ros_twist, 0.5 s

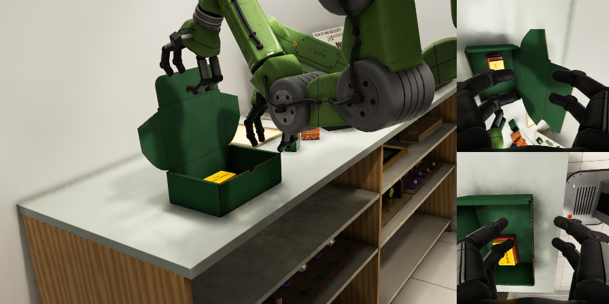R 444 -100 923, 4 0 -100, -100 3 -4, 64, tips 18 -42 147, 18 38 147, -18 38 147, -18 -38 147. L 544 86 1099, 52 -1 -86, 86 -3 52, 47, tips 18 31 131, 18 -31 130, -18 -31 131, -18 31 131. Base. Camera -214 907 1297, 59 -75 -31, -80 -60 -7

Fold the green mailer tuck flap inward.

right_twist: {linear: {x: 0.002, y: -0.001, z: -0.041}, angular: {x: 0.00, y: 0.00, z: 0.00}}
right_gripper: {position: 0.044}
right_thumb: {thumb_x: 0.000, thumb_y: 0.023, thumb_z: -0.003}
right_index: {index_x: 0.000, index_y: -0.025, index_z: -0.005}
right_middle: {middle_x: 0.000, middle_y: -0.026, middle_z: -0.005}
right_ring: {ring_x: 0.000, ring_y: 0.026, ring_z: -0.005}
left_twist: {linear: {x: 0.170, y: -0.095, z: 0.037}, angular: {x: 0.00, y: -0.10, z: -0.01}}
left_gripper: {position: 0.047}
left_thumb: {thumb_x: 0.000, thumb_y: 0.000, thumb_z: 0.000}
left_index: {index_x: 0.000, index_y: 0.000, index_z: 0.000}
left_middle: {middle_x: 0.000, middle_y: 0.000, middle_z: 0.000}
left_ring: {ring_x: 0.000, ring_y: 0.000, ring_z: 0.000}
cmd_vel: {linear: {x: 0.000, y: 0.000}, angular: {z: 0.000}}
